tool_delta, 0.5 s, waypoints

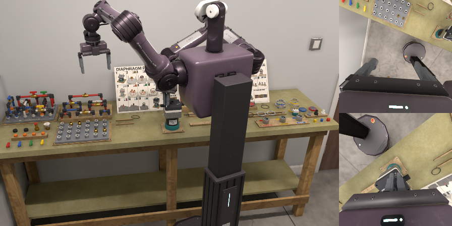R -13 866 1680, 0 100 0, -93 0 36, 7. L -334 567 1439, 0 100 0, 91 0 41, 110. Base. Camera 1064, 0 49 87, 100 0 0

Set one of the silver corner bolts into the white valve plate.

R500500513500500500493 L500500500 B500500500
